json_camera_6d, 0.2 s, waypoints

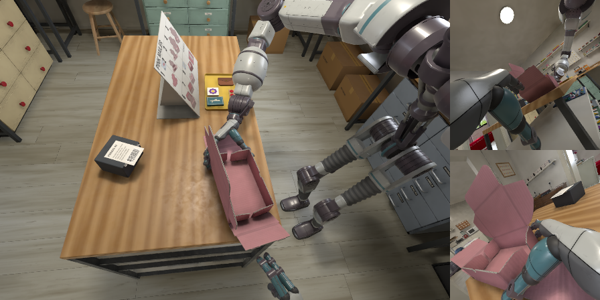R 24 41 856, 28 95 -13, -91 22 -34, 119, tips 34 -24 148, 34 162 133, 7 148 149. L 134 378 666, -46 -32 83, 22 86 46, 119, tips 22 14 152, 30 -130 154, 6 -130 155. Base. Camera 1574, 6 -56 -83
{"right": {"position": [0.024, 0.041, 0.856], "rotation": [0.297, -0.213, -0.931, -0.914, 0.219, -0.342], "gripper": 0.119, "thumb": [0.034, -0.024, 0.148], "index": [0.034, 0.162, 0.133], "middle": [0.007, 0.148, 0.149]}, "left": {"position": [0.134, 0.378, 0.666], "rotation": [0.861, -0.390, 0.326, 0.217, 0.862, 0.458], "gripper": 0.119, "thumb": [0.022, 0.014, 0.152], "index": [0.030, -0.130, 0.154], "middle": [0.006, -0.130, 0.155]}, "base": [0.000, 0.000, 0.000]}

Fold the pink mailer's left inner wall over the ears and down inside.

{"right": {"position": [0.024, 0.042, 0.857], "rotation": [0.296, -0.214, -0.931, -0.912, 0.225, -0.342], "gripper": 0.119, "thumb": [0.033, -0.023, 0.149], "index": [0.034, 0.163, 0.133], "middle": [0.007, 0.146, 0.151]}, "left": {"position": [0.135, 0.368, 0.662], "rotation": [0.861, -0.390, 0.326, 0.217, 0.862, 0.458], "gripper": 0.109, "thumb": [0.022, 0.006, 0.153], "index": [0.030, -0.121, 0.155], "middle": [0.006, -0.122, 0.155]}, "base": [0.000, 0.000, 0.000]}
